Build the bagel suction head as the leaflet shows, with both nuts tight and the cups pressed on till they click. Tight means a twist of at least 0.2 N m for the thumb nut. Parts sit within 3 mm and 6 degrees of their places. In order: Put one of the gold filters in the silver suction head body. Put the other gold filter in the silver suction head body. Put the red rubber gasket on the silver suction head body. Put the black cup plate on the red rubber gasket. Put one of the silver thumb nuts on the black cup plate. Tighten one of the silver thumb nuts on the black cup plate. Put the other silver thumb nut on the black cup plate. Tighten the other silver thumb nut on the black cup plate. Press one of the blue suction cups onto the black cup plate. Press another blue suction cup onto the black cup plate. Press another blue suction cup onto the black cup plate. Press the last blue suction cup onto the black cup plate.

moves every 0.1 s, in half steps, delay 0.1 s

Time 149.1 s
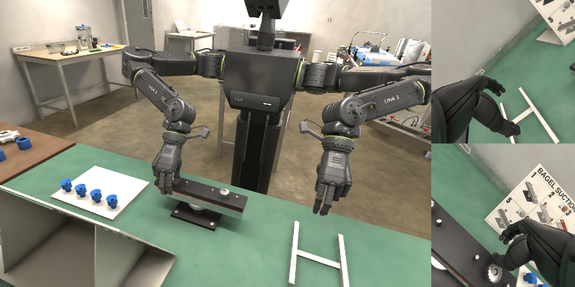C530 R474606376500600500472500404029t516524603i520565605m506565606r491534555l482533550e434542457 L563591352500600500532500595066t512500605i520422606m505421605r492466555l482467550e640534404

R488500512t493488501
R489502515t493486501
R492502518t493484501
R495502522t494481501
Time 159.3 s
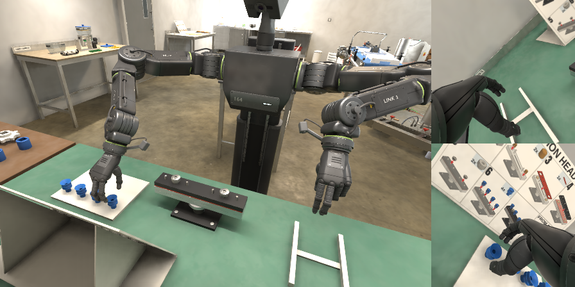C530 R429618379500600500459500409044t512511604i520568605m506568605r492534555l482533550e426545470 L563591352500600500532500595066t512500605i520422606m505421605r492466555l482467550e640534404

hold
hold
R500508500
R501516498
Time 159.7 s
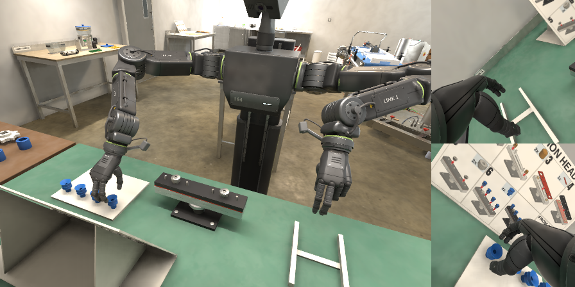C530 R429618379500600500459500409044t512511604i520568605m506568605r492534555l482533550e426545470 L563591352500600500532500595066t512500605i520422606m505421605r492466555l482467550e640534404

R499524497
R499526497
R500524500
R502520501
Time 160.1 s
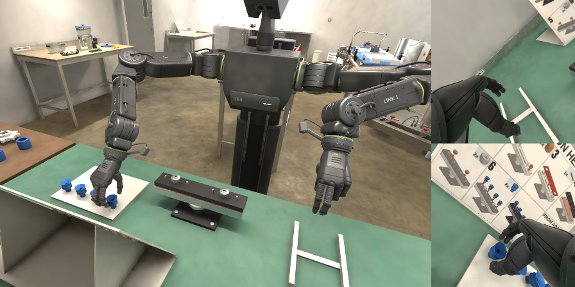C530 R429622378500600500459500409044t512511604i520568605m506568605r492534555l482533550e427547468 L563591352500600500532500595066t512500605i520422606m505421605r492466555l482467550e640534404

R502512501498500499500
hold
hold
hold
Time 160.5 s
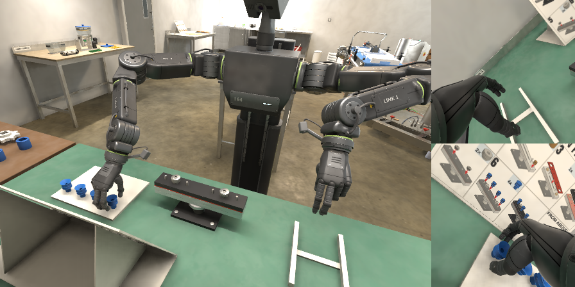C530 R429625378500600500459500409044t512511604i520568605m506568605r492534555l482533550e427548468 L563591352500600500532500595066t512500605i520422606m505421605r492466555l482467550e640534404

Rt501503500i500497500m500498500
Rt501509500i500491500m500492500
Rt500512500i500488500m500489500
Rt500511500i500489500m500489500
Rt500502500i499499500m500499500
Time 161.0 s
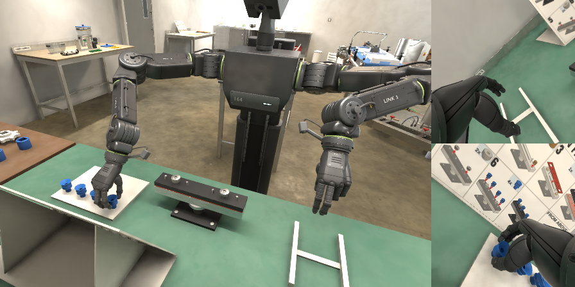C530 R429625378500600500459500409026t513520604i520558605m506559605r492534555l482533550e427548468 L563591352500600500532500595066t512500605i520422606m505421605r492466555l482467550e640534404

Rt501508498i499498499m499497499r500500499l501500499
Rt502518494i499494498m499493497r500500497l501500498
Rt502521493i499490497m499489496
Rr500500498l500500498
